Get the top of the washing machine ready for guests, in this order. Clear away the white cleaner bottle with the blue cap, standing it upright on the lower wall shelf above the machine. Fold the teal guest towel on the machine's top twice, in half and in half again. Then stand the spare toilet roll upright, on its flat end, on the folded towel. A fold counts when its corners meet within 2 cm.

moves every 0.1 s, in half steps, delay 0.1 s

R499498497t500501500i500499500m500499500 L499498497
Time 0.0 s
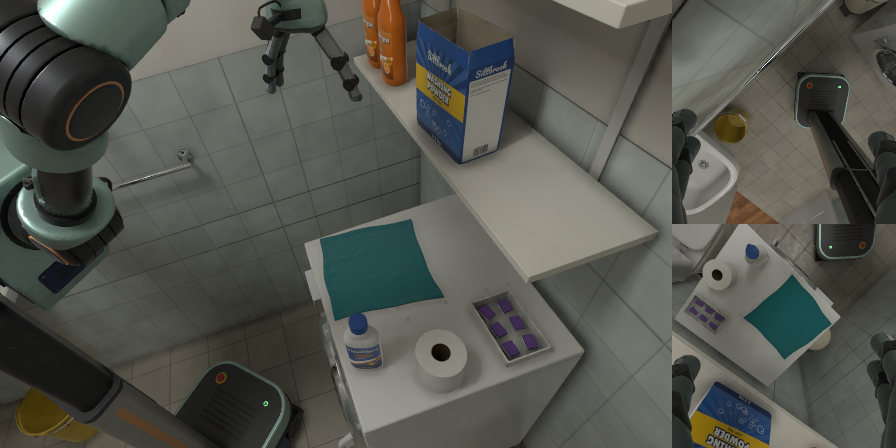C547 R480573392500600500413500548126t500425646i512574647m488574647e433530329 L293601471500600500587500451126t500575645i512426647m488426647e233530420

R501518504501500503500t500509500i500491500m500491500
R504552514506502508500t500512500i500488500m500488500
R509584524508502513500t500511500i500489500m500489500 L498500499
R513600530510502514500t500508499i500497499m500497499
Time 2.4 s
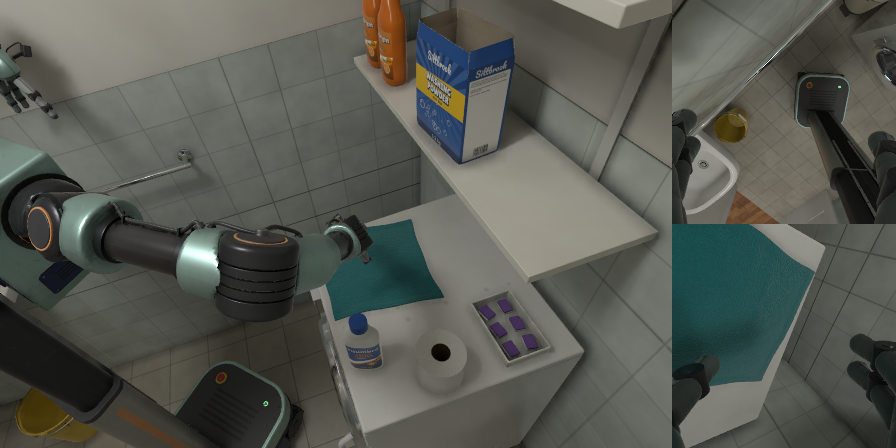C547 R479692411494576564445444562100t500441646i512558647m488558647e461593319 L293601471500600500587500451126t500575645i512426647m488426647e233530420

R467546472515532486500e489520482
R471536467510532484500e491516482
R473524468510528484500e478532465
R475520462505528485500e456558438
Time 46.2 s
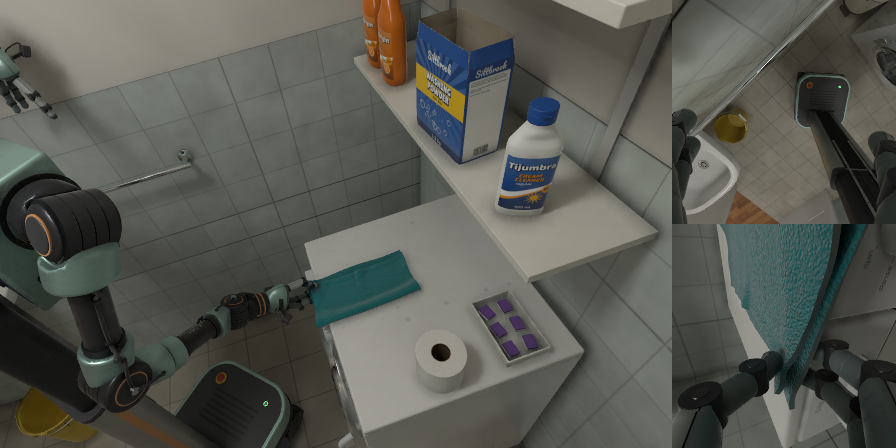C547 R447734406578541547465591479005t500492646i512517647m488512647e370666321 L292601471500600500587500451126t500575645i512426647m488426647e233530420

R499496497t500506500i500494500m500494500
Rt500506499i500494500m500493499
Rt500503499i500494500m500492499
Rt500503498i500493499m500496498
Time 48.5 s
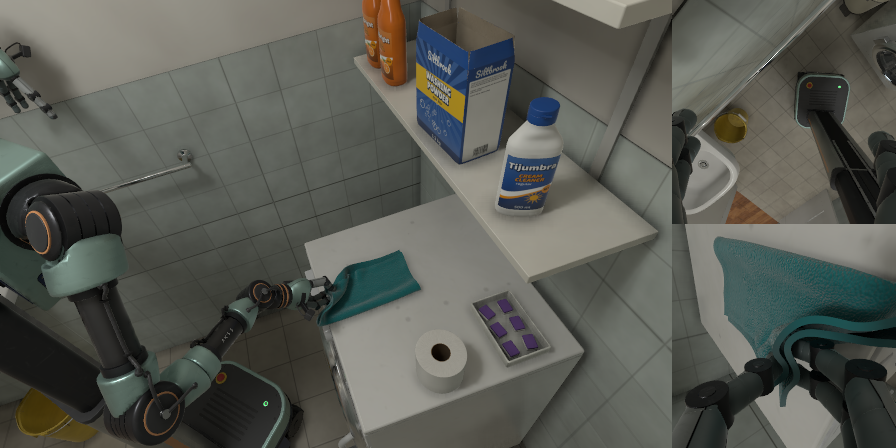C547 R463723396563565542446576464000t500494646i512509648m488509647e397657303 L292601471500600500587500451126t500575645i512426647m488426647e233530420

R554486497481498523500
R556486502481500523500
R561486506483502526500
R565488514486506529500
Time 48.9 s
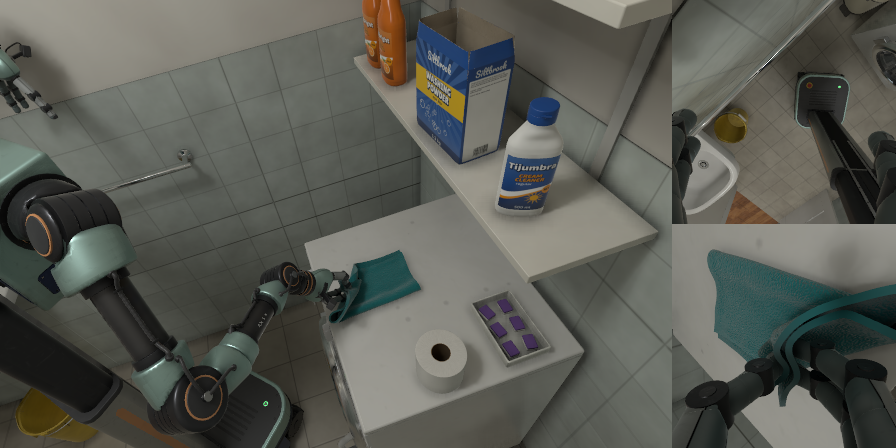C547 R476720395550581532434559453000t500495646i512510648m488509647e423649306 L293601471500600500587500451126t500575645i512426647m488426647e233530420

R571490522489508532500
R575492534495508534500t500527483
R575496547501508534500
R566502561504506533500
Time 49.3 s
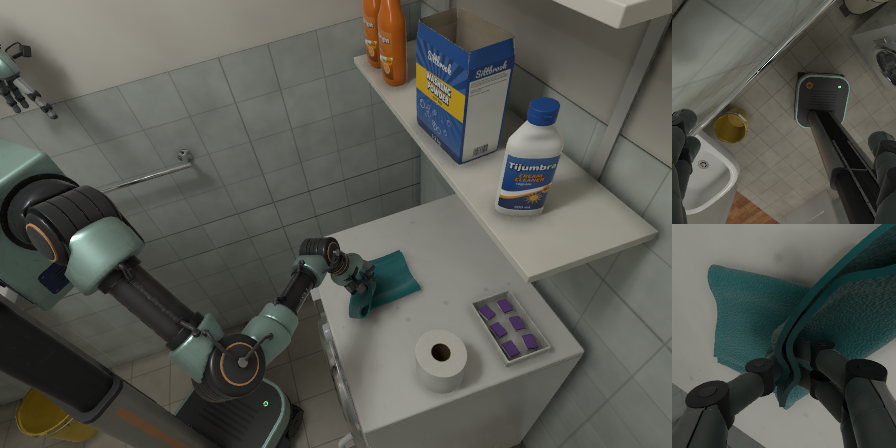C547 R489719400534591525422542453000t500495646i512510648m488509647e433649316 L293601471500600500587500451126t500575645i512426647m488426647e233530420

R554510571505504529500
R539518577506504525500
R527524570505506523500
R519528557500508519500
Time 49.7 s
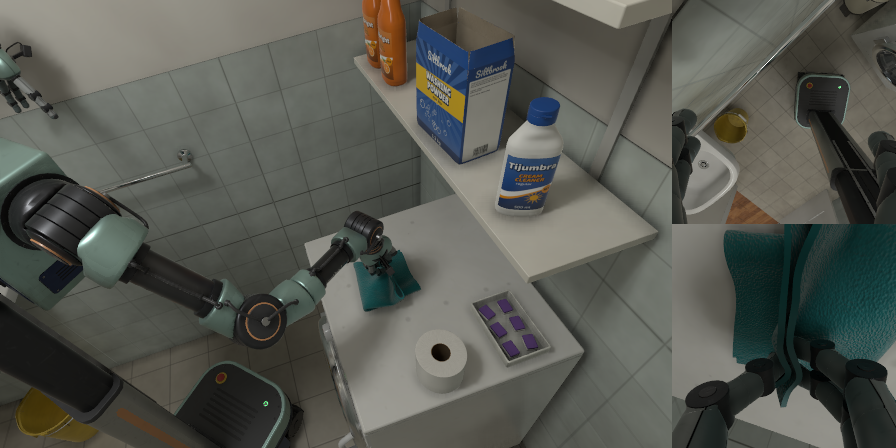C547 R501722414514595527413525457000t500495645i512510648m488509647e438653341 L293601471500600500587500451126t500575645i512426647m488426647e233530420

R514528541497508514500
R507522523497506509500
R503514510496506507500
R500506500
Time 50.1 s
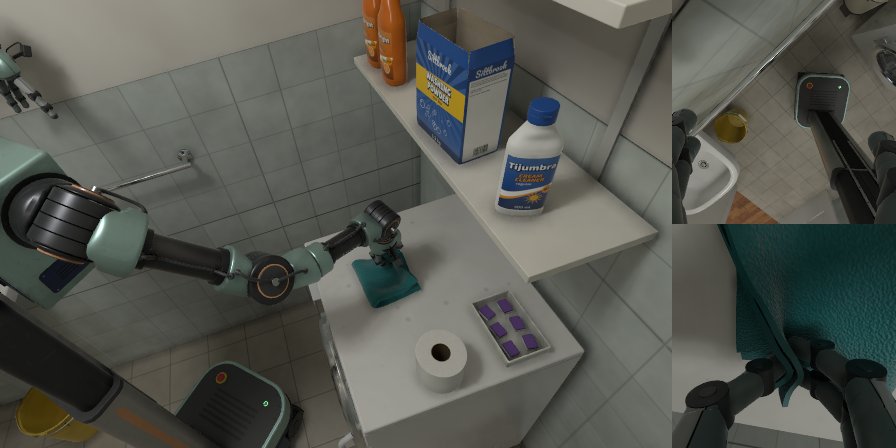C547 R504727424503596526409514461000t500496645i512510648m488510647e441650361 L293601471500600500587500451126t500575645i512426647m488426647e233530420

hold
hold
hold
hold
R501498496
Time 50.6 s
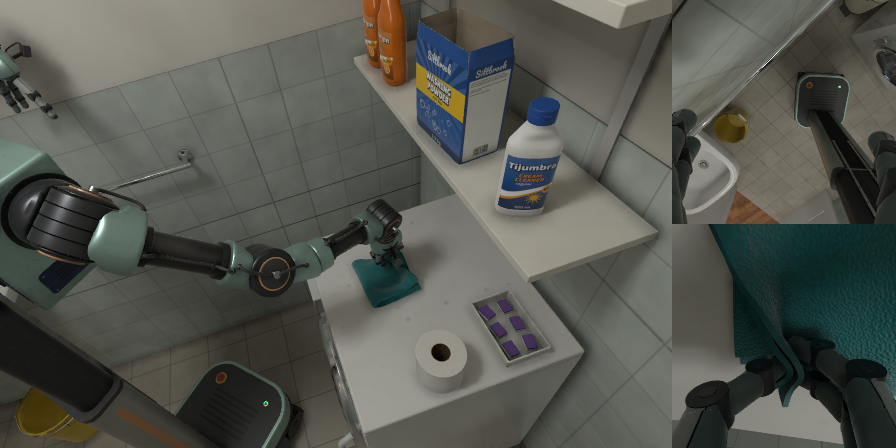C547 R504728424503597525408512463000t500496645i512510648m488510647e441650363 L293601471500600500587500451126t500575645i512426647m488426647e233530420

R504498493
R508498490
R507498492
R504498493
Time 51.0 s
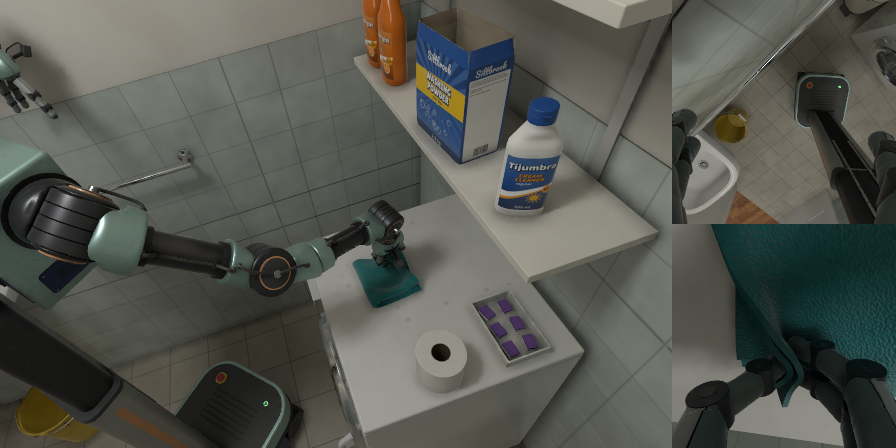C547 R505729423503597525408512463000t500496645i512510648m488510647e442649363 L293601471500600500587500451126t500575645i512426647m488426647e233530420

hold
hold
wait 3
R496496499
hold
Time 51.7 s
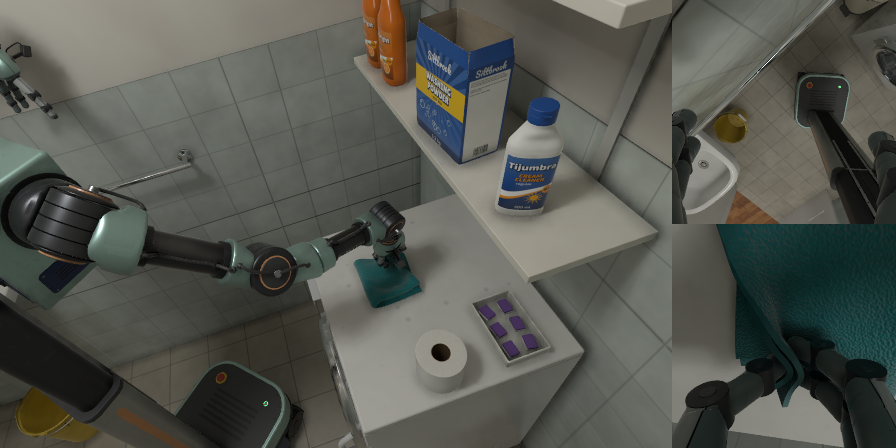C547 R505729423503597525408512463000t500496645i512510648m488510647e442649363 L293601471500600500587500451126t500575645i512426647m488426647e233530420

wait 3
Rt500520489i500483492m500484493
Rt500486505i500514504m500514504
Rt500448506i500551503m500542505
Rt500433501i500560499m500552502
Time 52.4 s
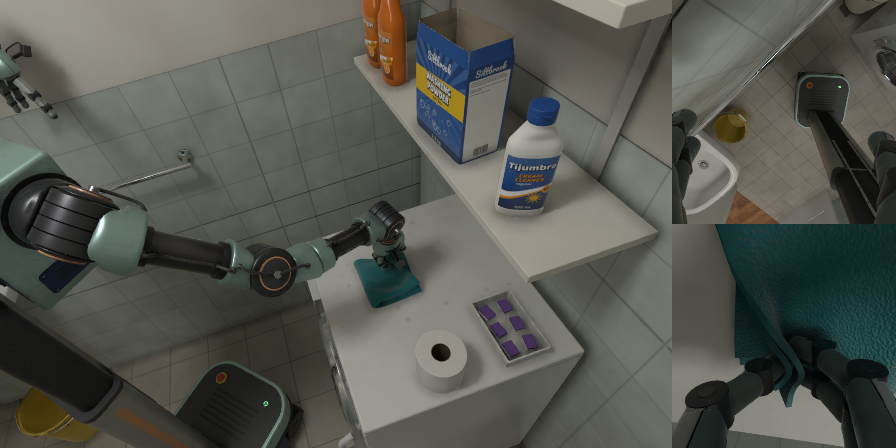C547 R505728423503597525408512463008t500491648i512515650m488515649e442649363 L293601471500600500587500451126t500575645i512426647m488426647e233530420

Rt500449496i500556492m500542498
Rt500470492i500542486m500535491
Ri500529487m500526491
Ri500518491m500516494
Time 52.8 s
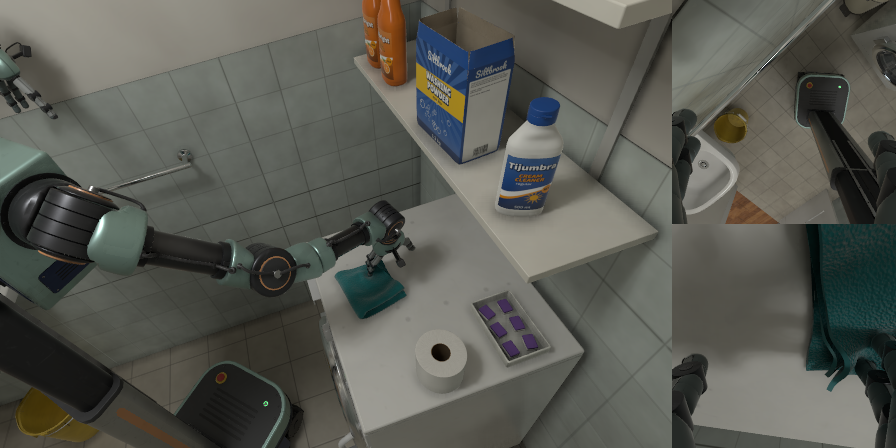C547 R505728423502597524408512463126t500428647i512579644m488570648e442649363 L293601471500600500587500451126t500575645i512426647m488426647e233530420

Ri500508495m500502499
Rt500501500i500491505m500495502
Rt500501500i500485508
Ri500486507
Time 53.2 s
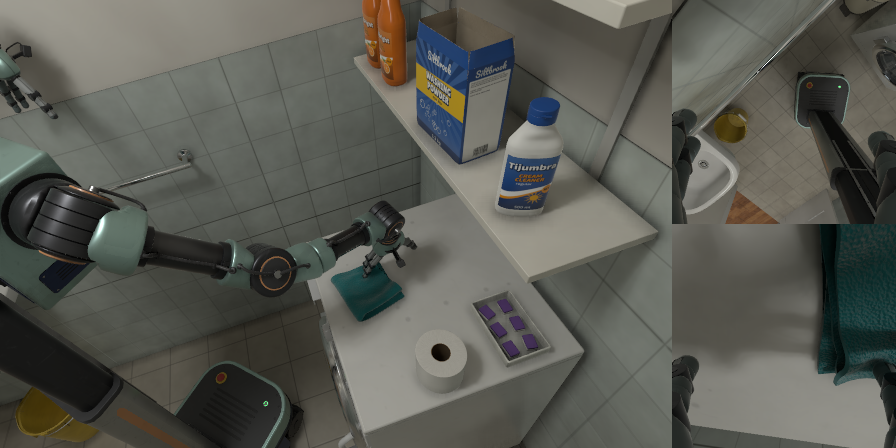C547 R505728423503597525408512463126t500425645i512586641m488577645e442649363 L293601471500600500587500451126t500575645i512426647m488426647e233530420

Ri500490505m500498501
Ri500492503
R508488501
R525472507499502497500i500494502
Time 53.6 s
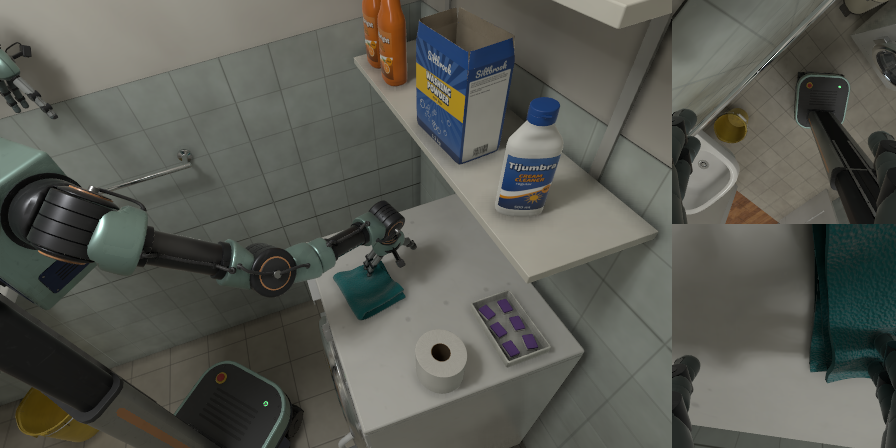C547 R506728423502597525408512463126t500425645i512574646m488574647e442649363 L293601471500600500587500451126t500575645i512426647m488426647e233530420

R537458498494502492500
R536450476486496487500i500501500
R525458452478490484500
R507472435474486483500i500503499
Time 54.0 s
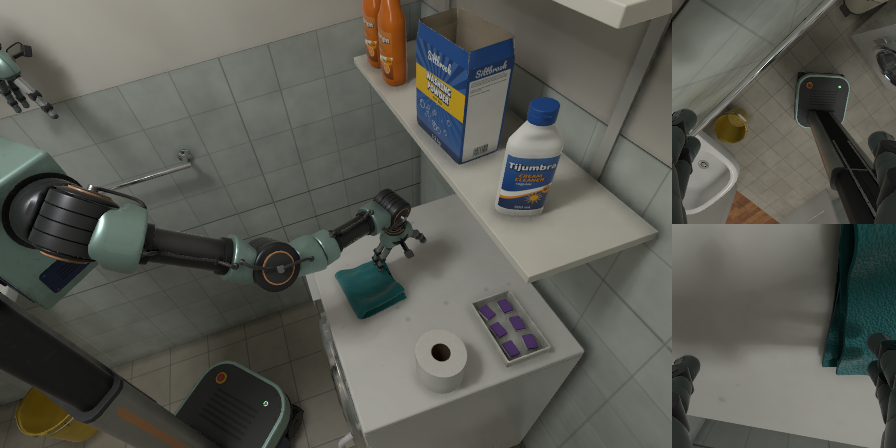C547 R513719419510598516410516459126t500425645i512573647m488574647e444647362 L293601471500600500587500451126t500575645i512426647m488426647e233530420

R496486427472484482500
R490490425470482481500
R490490425470482481500
R490490425470482481500
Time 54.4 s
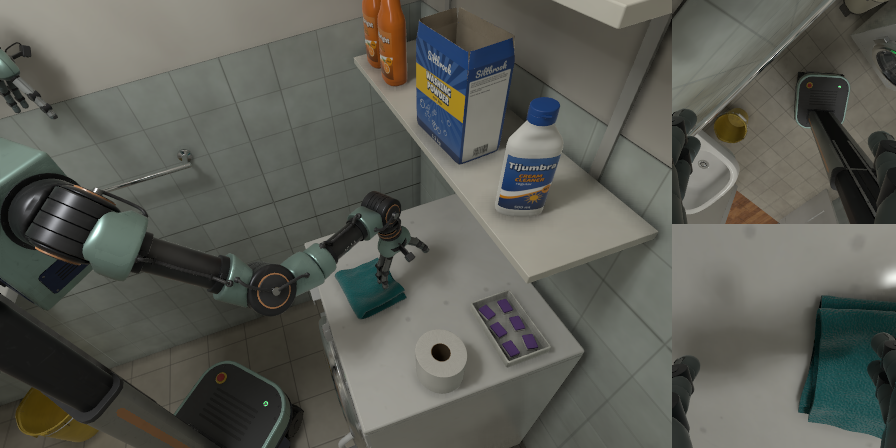C547 R512717403523597498418517445126t500425645i512574647m488574647e442651350 L293601471500600500587500451126t500575645i512426647m488426647e233530420

R490490425471484480500
R488490424469484479500
R490490425471484480500
R491488423471484480500
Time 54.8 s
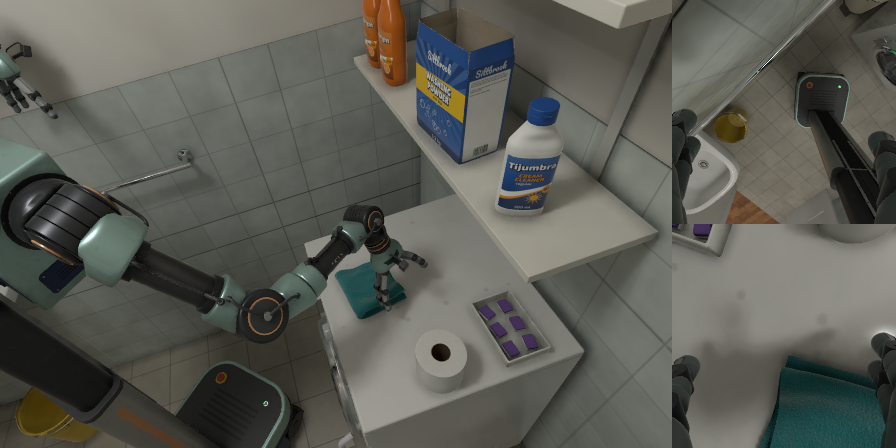C547 R511715389536592483427516434126t500425645i512574647m488574647e439652340 L293601471500600500587500451126t500575645i512426647m488426647e233530420

R489490422471484480500
R490490425471484480500
R492490423471484480500
R494490424472484478500
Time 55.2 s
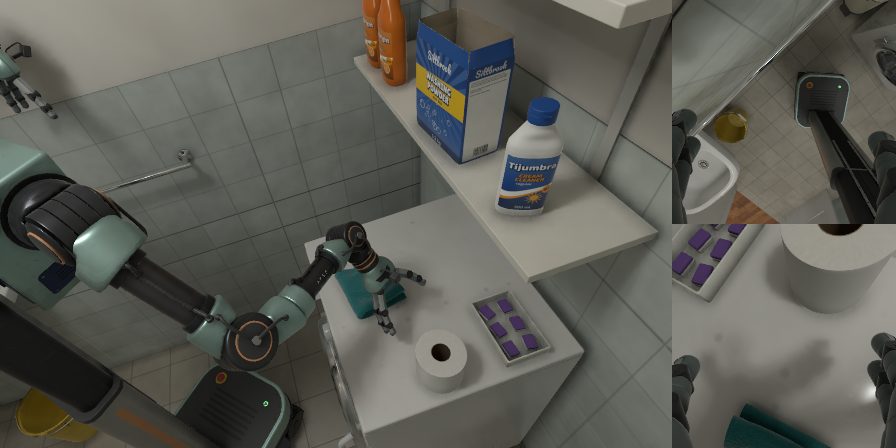C547 R510712370554578469439511421126t500425645i512574647m488574647e435651324 L293601471500600500587500451126t500575645i512426647m488426647e233530420

R497492427474484478500
R501492429473484480500
R504492434474484483500
R504494446480486485500
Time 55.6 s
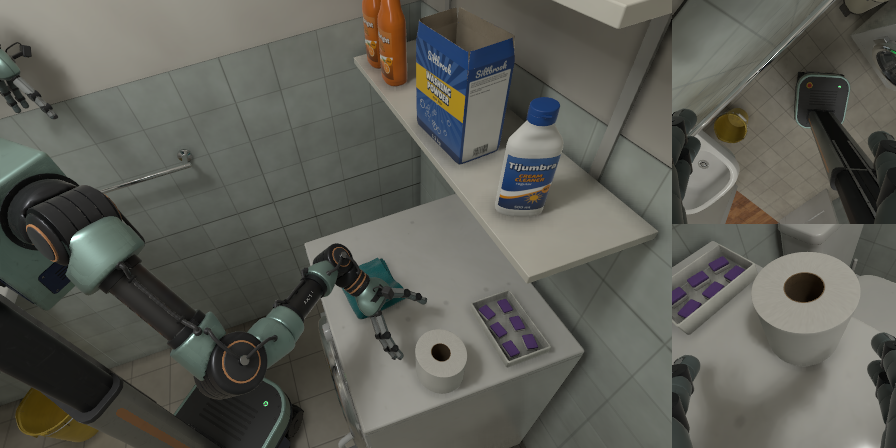C547 R510711358567565463449504414126t500425645i512574646m488574647e433649315 L293601471500600500587500451126t500575645i512426647m488426647e233530420

R503496465487490489500
R501498484
hold
R498498499
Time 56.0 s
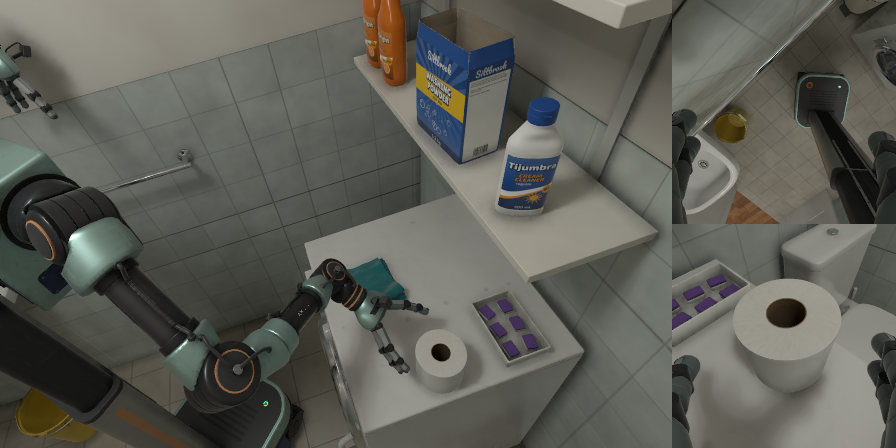C547 R511710351573558463454500411126t500425645i512574646m488574647e431646310 L293601471500600500587500451126t500575645i512426647m488426647e233530420

hold
R504504495
R518514485
R531522479
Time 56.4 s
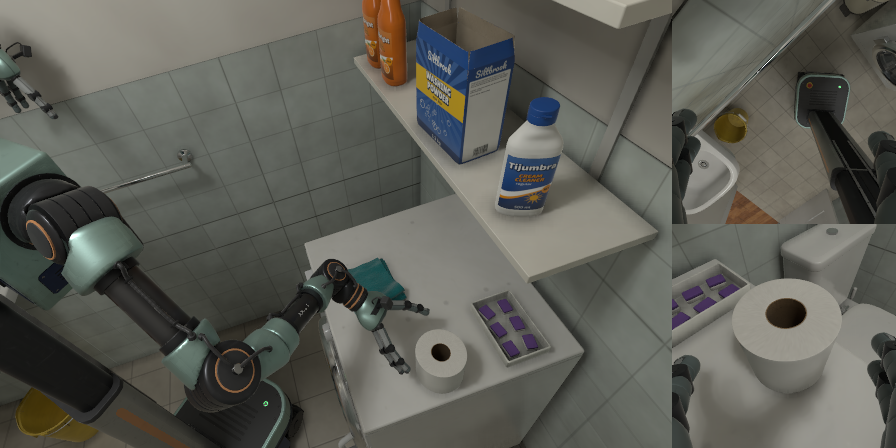C547 R512711351573558462454500411126t500425645i512574646m488574647e431646310 L293601471500600500587500451126t500575645i512426647m488426647e233530420

R538528475
R536528476
R535526478501500498500
R529522483
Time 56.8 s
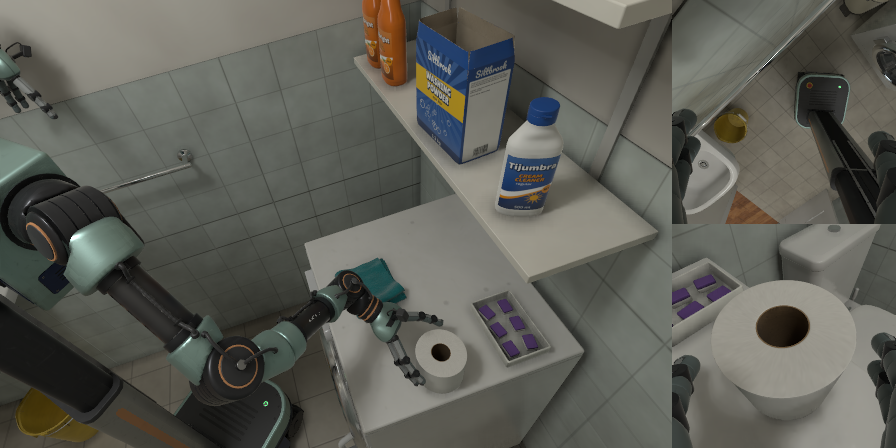C547 R520717346573558462454500411126t500425645i512574646m488574647e432648313 L293601471500600500587500451126t500575645i512426647m488426647e233530420

R524518485
R514512490500500500500
hold
hold
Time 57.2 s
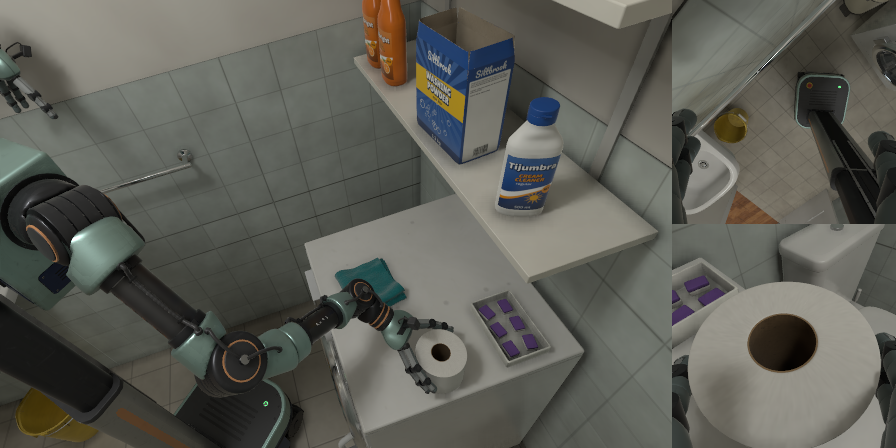C547 R525721344573557462454500411126t500425645i512574646m488574647e432650316 L293601471500600500587500451126t500575645i512426647m488426647e233530420

R499498497
hold
hold
Rt500509500i500491500m500492500
Rt500513500i500488500m500488500
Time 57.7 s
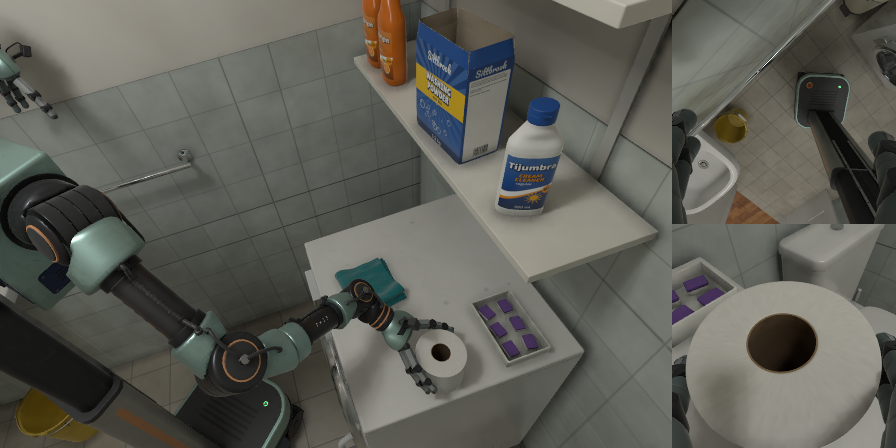C547 R525721344573557462454500411126t500425645i512574646m488574647e432650317 L293601471500600500587500451126t500575645i512426647m488426647e233530420

Rt500512500i500489500m500489500
Rt500508500i500489500m500489500
Rt500501500i500494500m500498500
Rt500501502i500498501m500497501
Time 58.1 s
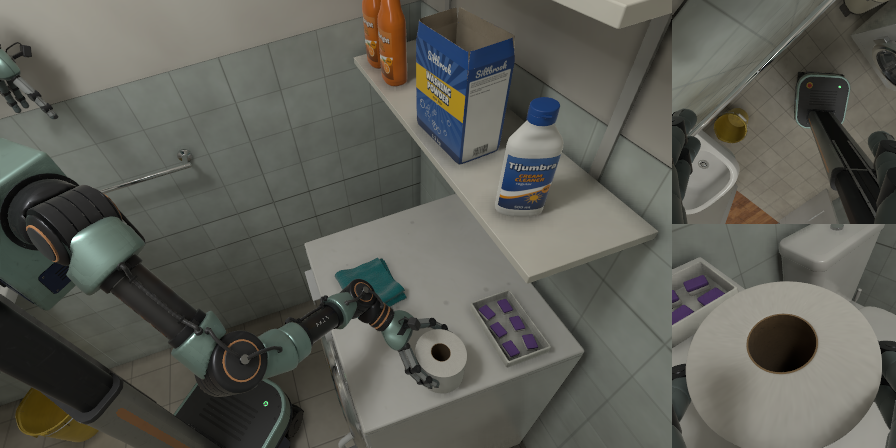C547 R525721344573557462454500411107t500437645i512560647m488561647e432650316 L293601471500600500587500451126t500575645i512426647m488426647e233530420

R498496499t500508503i500496501m500494501
Rt500514503i500493502m500490502
Ri500492501
Rt500515501i500488501m500487501
hold
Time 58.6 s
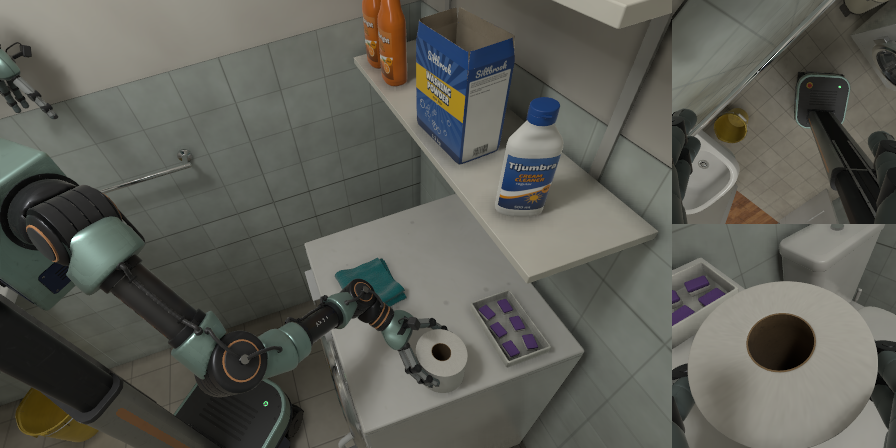C547 R525721344573557462454500411102t500439647i512558647m488559647e432650316 L293601471500600500587500451126t500575645i512426647m488426647e233530420

Rt500514501
hold
hold
hold
Rt500515500i500489500m500487500
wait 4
R496484501
R495460502500502500500
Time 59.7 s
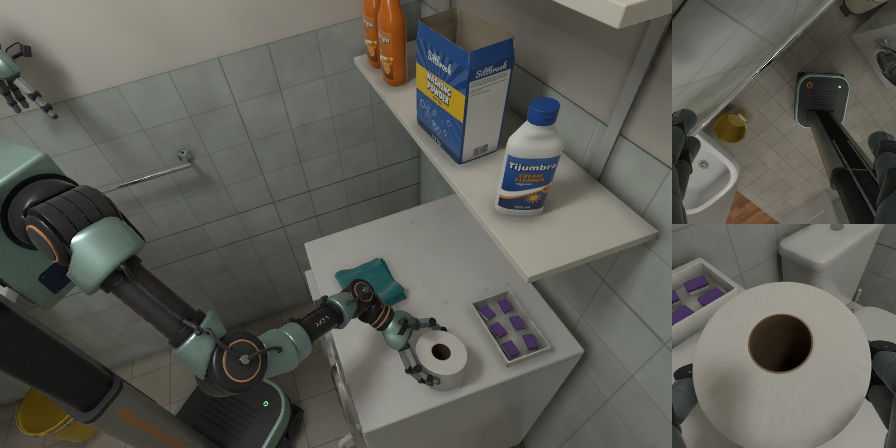C547 R525721344573557462454500411096t500442646i512554647m488556647e432649316 L293601471500600500587500451126t500575645i512426647m488426647e233530420

R483448518500510500500
R464456545500520500500
R445476568500528500500t500516500i500487500m500486500
R437494584501532498500
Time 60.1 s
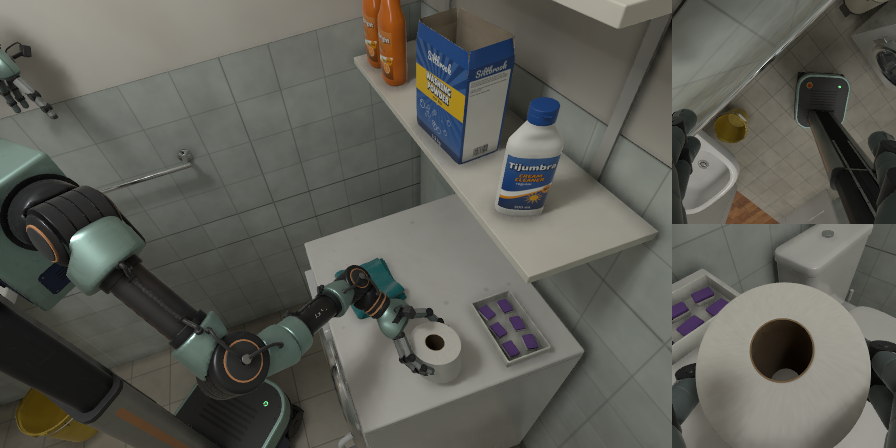C547 R521713348570557457448500415094t500444646i512554647m488555647e434648316 L293601471500600500587500451126t500575645i512426647m488426647e233530420

R435504592501530498500
R435506596498526499500
R438502599500522500500
R444498597500516500500
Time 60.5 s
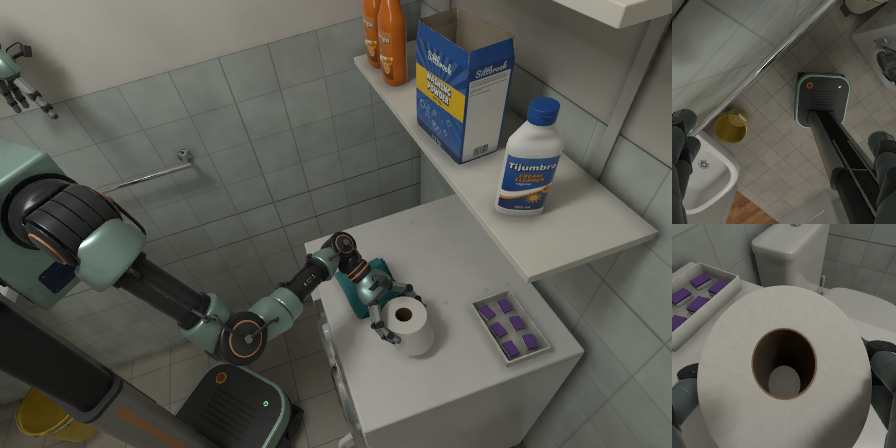C547 R508713366560557444431500428091t500445646i512552647m488554646e426661337 L293601471500600500587500451126t500575645i512426647m488426647e233530420

R445494599500512500500t500512501
R447490600500508500500t500510501i500490501m500488501
R449486599t500509501i500491501m500489501
R450482597500498500500t500508501i500493501m500490501
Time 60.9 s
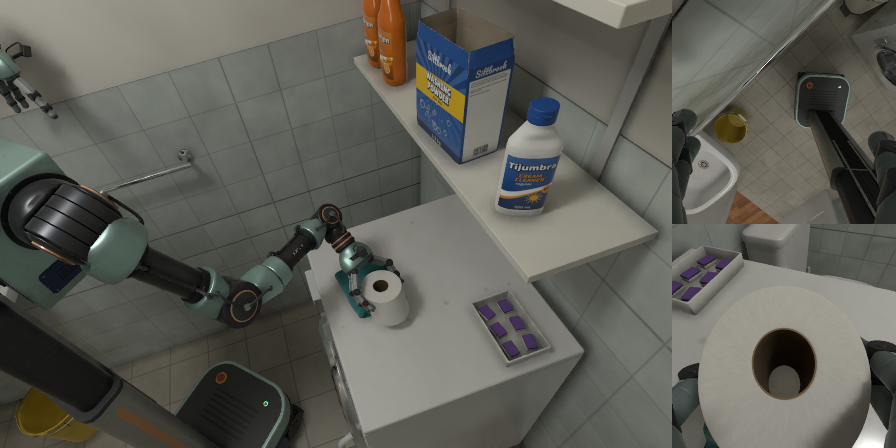C547 R495712390554557438424500435091t500445646i512552647m488553647e417665364 L293601471500600500587500451126t500575645i512426647m488426647e233530420

R454492586500496500500m500491500
R465512566500494500500t500509500i500493500
R476526545t500511500i500492500m500490500
R487528519m500489501
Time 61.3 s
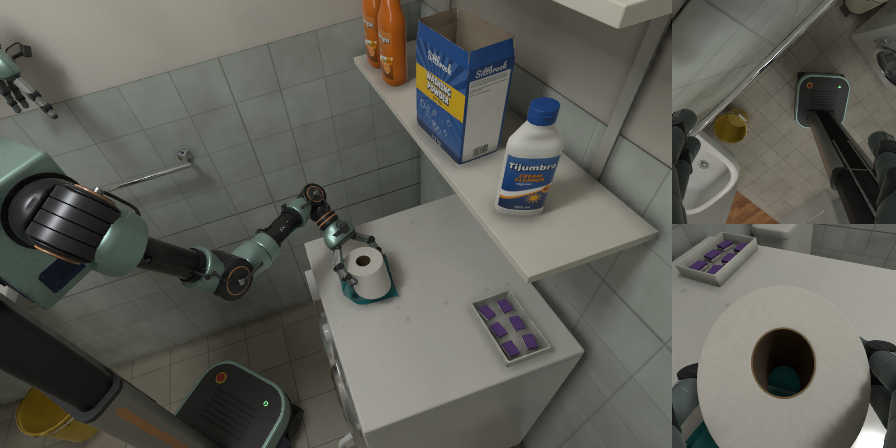C547 R487712405555557439426500433091t500444646i512552647m488554647e412664375 L292601471500600500587500451126t500575645i512426647m488426647e233530420

R494524504502498501500
Rt500510501m500490501
hold
hold
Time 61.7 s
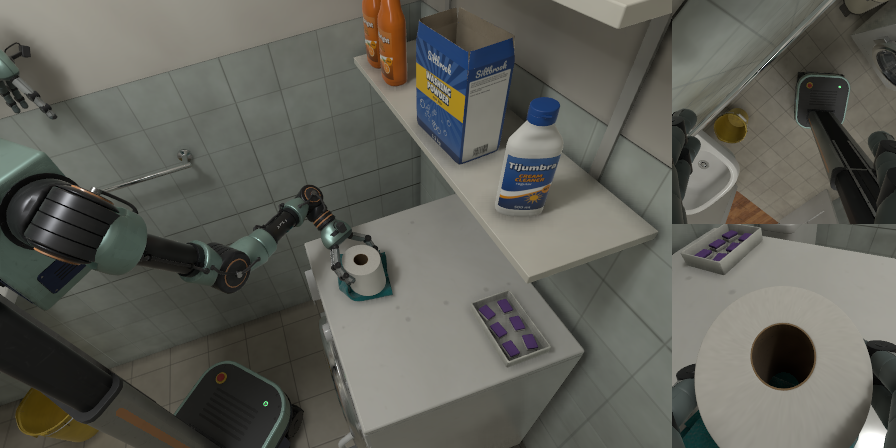C547 R485716408556557440427500432091t500445645i512552647m488554646e411663378 L292601471500600500587500451126t500575645i512426647m488426647e233530420

hold
hold
hold
hold
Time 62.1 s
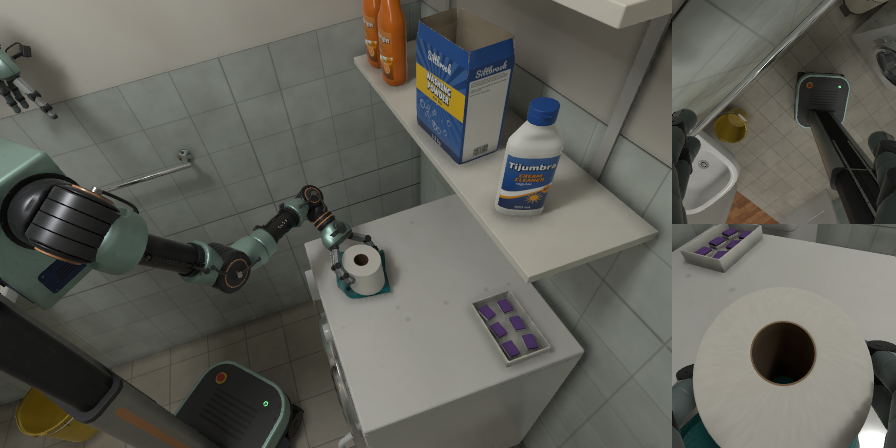C547 R485716408556557440427500432092t500444645i512552647m488554646e411663378 L292601471500600500587500451126t500575645i512426647m488426647e233530420

hold
R499500497
R501480498499506502500
R504458495500512500500
R516438478500518500500
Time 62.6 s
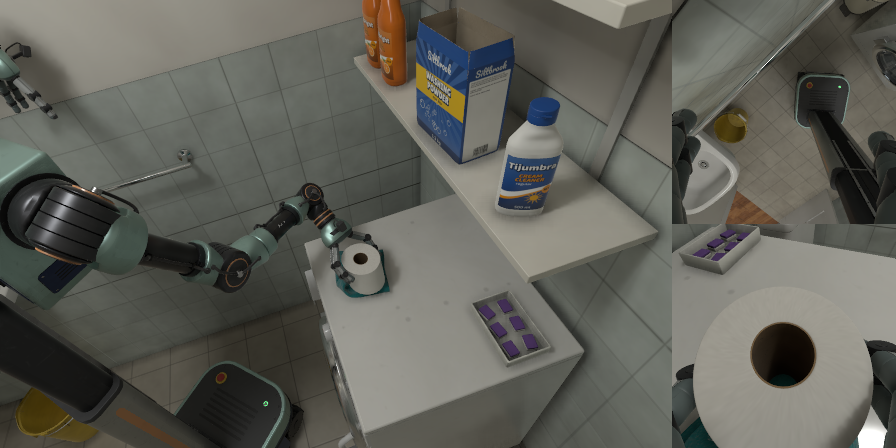C547 R486712408554558438424500435092t500444645i512552647m488553647e412663379 L293601471500600500587500451126t500575645i512426647m488426647e233530420

R529434457500520500500
R544456433500516500500
R553488414499510502500
R558504404
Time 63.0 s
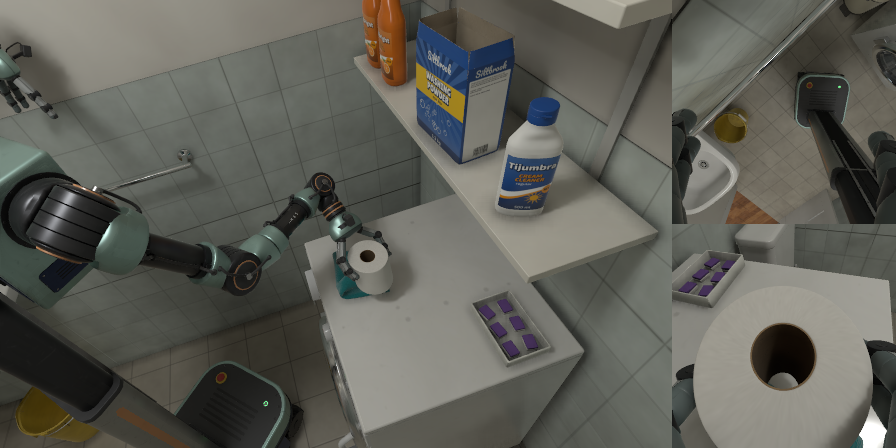C547 R494704396546558433417500443092t500444645i512552647m488553647e421662371 L293601471500600500587500451126t500575645i512426647m488426647e233530420

R560510406500498500500
R557516407501494498500
R554520411500490500500
R555524407500486500500
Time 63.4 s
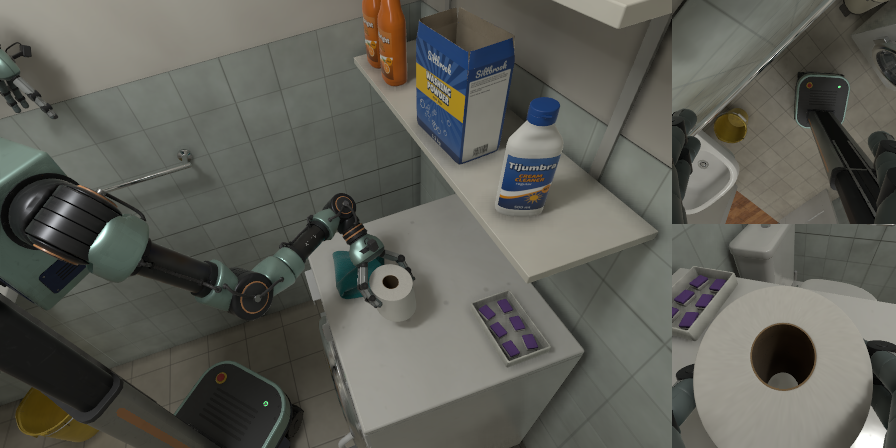C547 R505707379548558434419500442092t500444645i512552647m488553647e426661359 L293601471500600500587500451126t500575645i512426647m488426647e233530420

R553524408500484500500
R548524415500484500500
R547522419500484500500
R538516433500486500500
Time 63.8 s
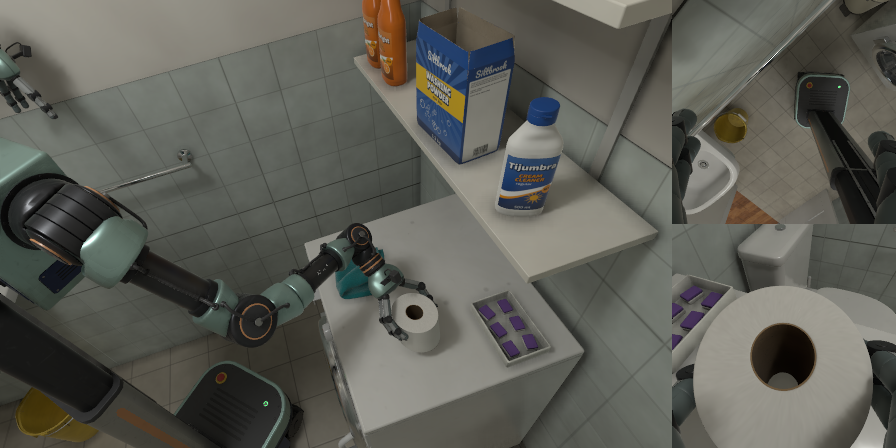C547 R517713359555558440427499432092t500444645i512552647m488553647e432657339 L293601471500600500587500451126t500575645i512426647m488426647e233530420

R528510450500488500500
R513504473
R503500491
hold
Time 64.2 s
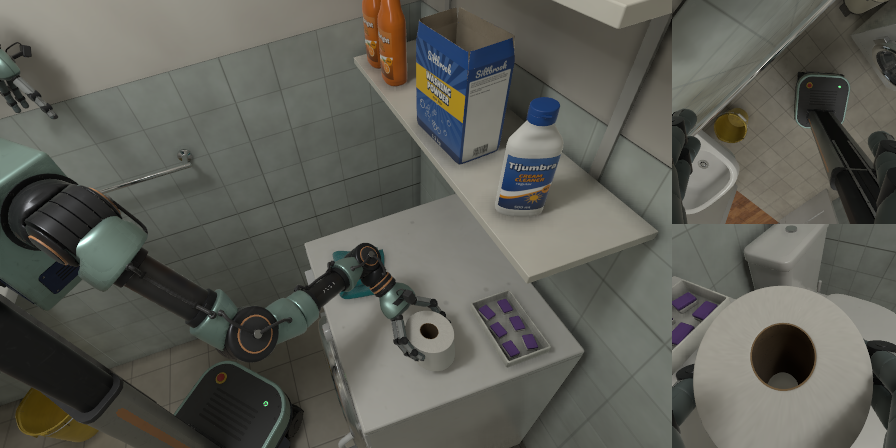C547 R521715353558558443430499428092t500444645i512552647m488553647e434655333 L293601471500600500587500451126t500575645i512426647m488426647e233530420

hold
hold
hold
R499498497
R499502497
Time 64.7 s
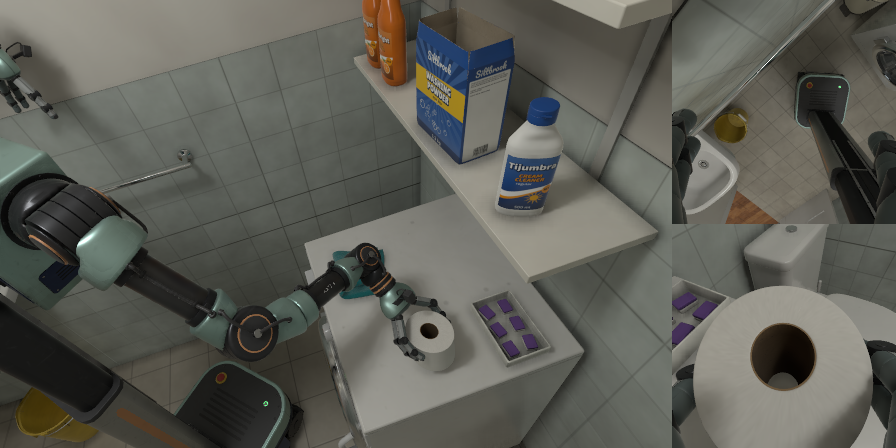C547 R521715353558558443430499428092t500444645i512552647m488553647e434655333 L293601471500600500587500451126t500575645i512426647m488426647e233530420

R498506499
R498508499
R498508499
R498508499
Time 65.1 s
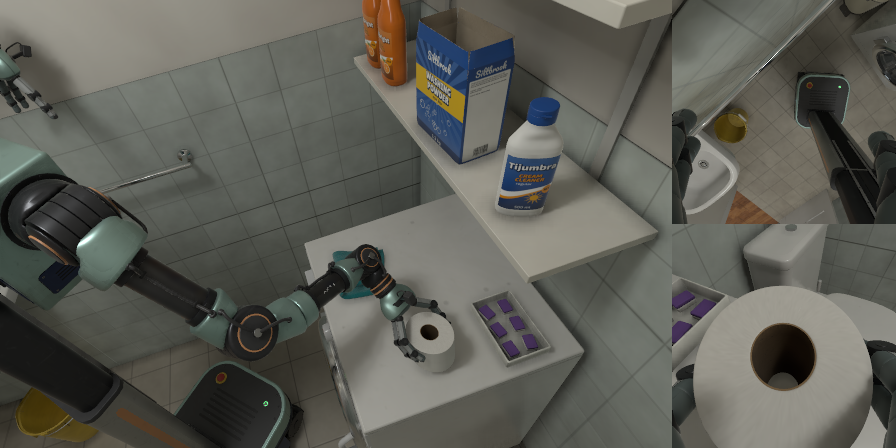C547 R522716352558557443430499428092t500444645i512552647m488553647e434656334 L293601471500600500587500451126t500575645i512426647m488426647e233530420

R496508499
R497508497
R498506499
R498508499
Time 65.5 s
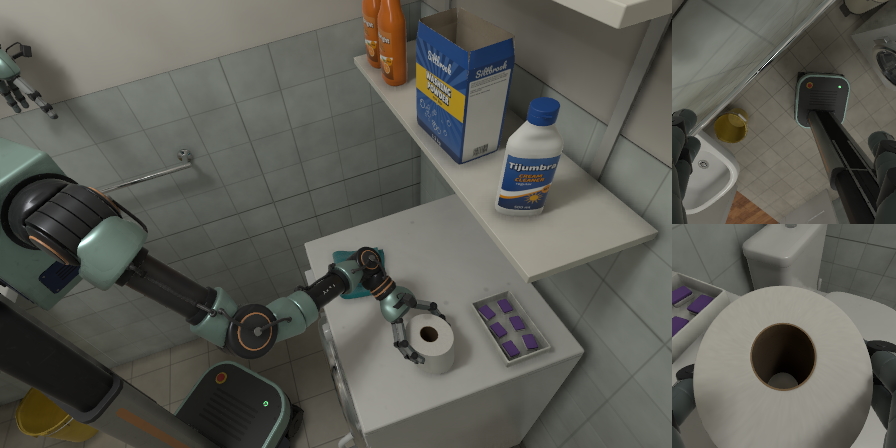C547 R521718352558558443430499428092t500444645i512552647m488553647e433656335 L293601471500600500587500451126t500575645i512426647m488426647e233530420

R498508499
R498508499
R498506499
R498508499
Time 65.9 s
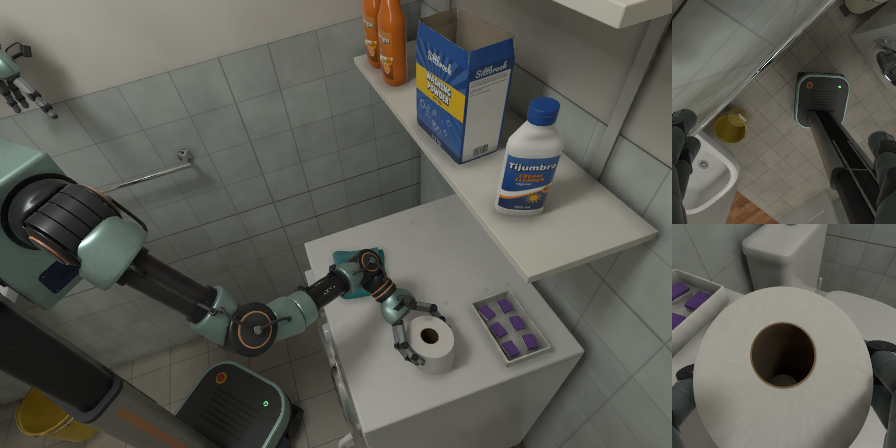C547 R522720353558557443430499428092t500444645i512552647m488553647e433657337 L293601471500600500587500451126t500575645i512426647m488426647e233530420

R498496499
hold
hold
hold
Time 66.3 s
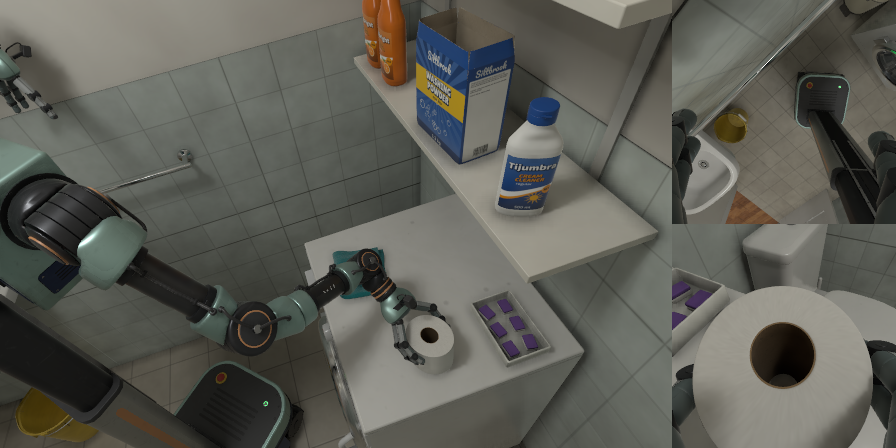C547 R522720353558558443430499428092t500444645i512552647m488553647e433657337 L293601471500600500587500451126t500575645i512426647m488426647e233530420

hold
hold
R496498499t500506500i500496500m500495500
Rt500501500i500500501m500500501
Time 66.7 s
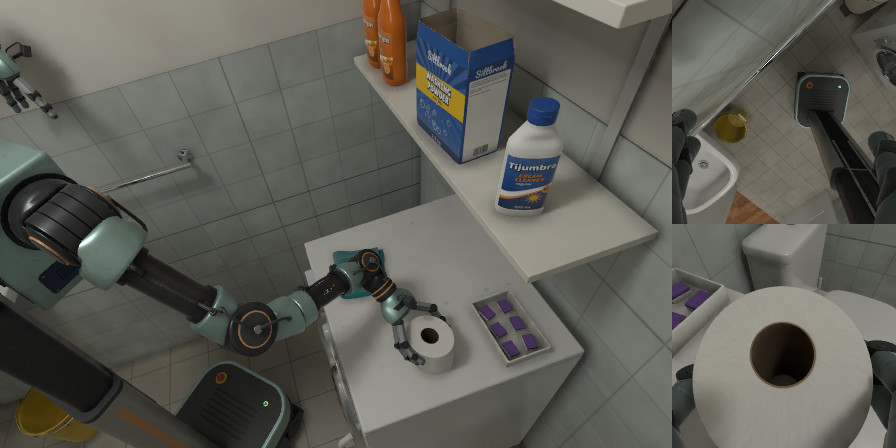C547 R522720353558558443430499428092t500444645i512552647m488554647e433657337 L293601471500600500587500451126t500575645i512426647m488426647e233530420

Rt500498500i500502500m500502500
Rt500497500i500502500m500503500
Rt500496500i500503500m500503500
Rt500493500i500508500m500507500
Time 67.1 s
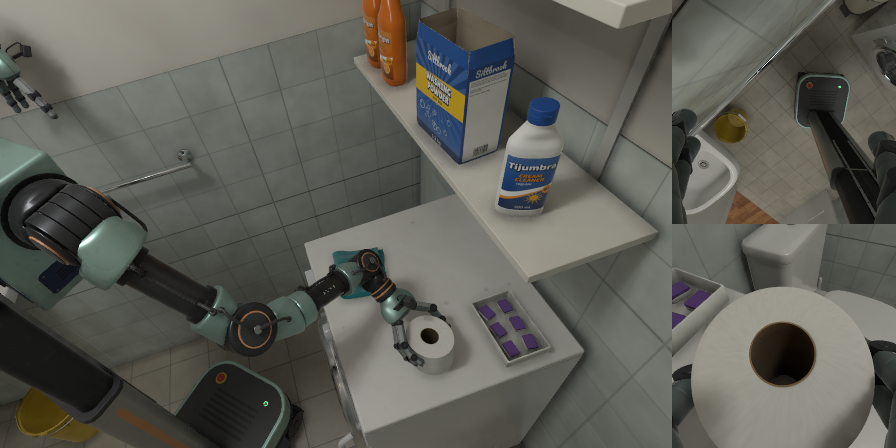C547 R521720353558558443430499428099t500440645i512555647m488557647e432657336 L293601471500600500587500451126t500575645i512426647m488426647e233530420

Rt500484499i500518499m500515500
Rt500487500i500517499m500512500
Rt500493501i500511499m500510500
Rt500498501
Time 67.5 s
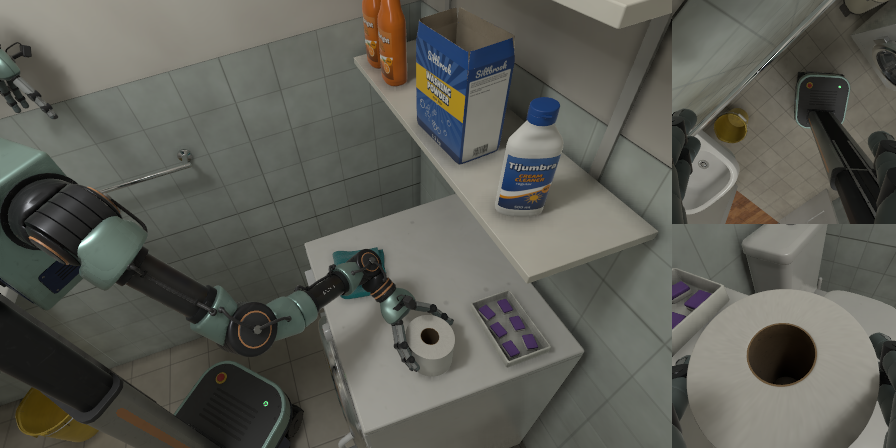C547 R521720353558558443430499428126t500425645i512574646m488572647e432657337 L293601471500600500587500451126t500575645i512426647m488426647e233530420

Rm500502500
hold
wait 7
R498496499
R489484507t500500499
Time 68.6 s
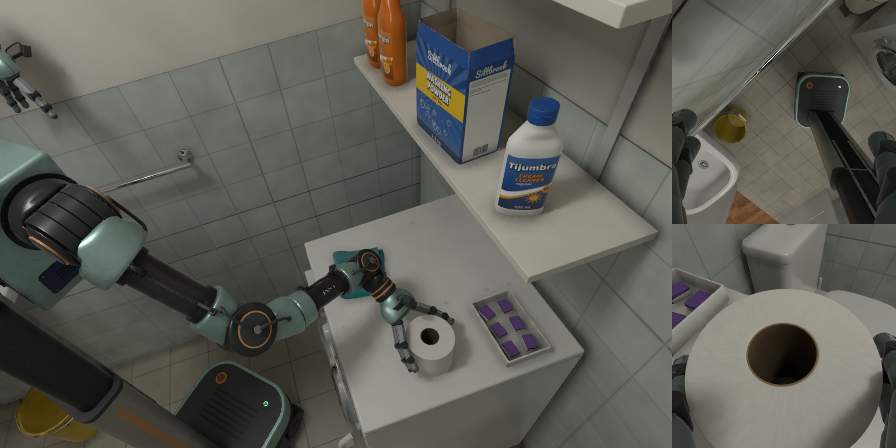C547 R521720353558558443430499428126t500425646i512574646m488574647e432657337 L293601471500600500587500451126t500575645i512426647m488426647e233530420

R473464523501500498500
R459446541504502499500
R448436552509508499500
R450442555515514499500t500500501
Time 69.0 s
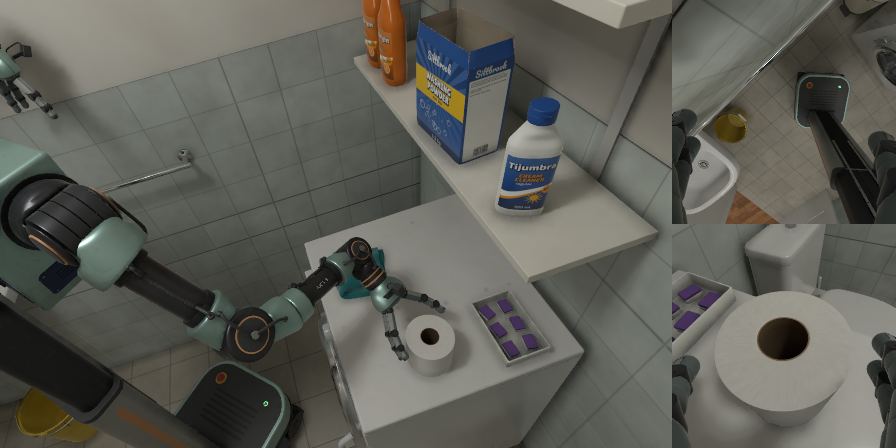C547 R514710360558559443429502430126t500425645i512574646m488574647e431657334 L293601471500600500587500451126t500575645i512426647m488426647e233530420

R460464548522522499500
R474484540526526498500
R483494532528528497500
R487498527528528497500
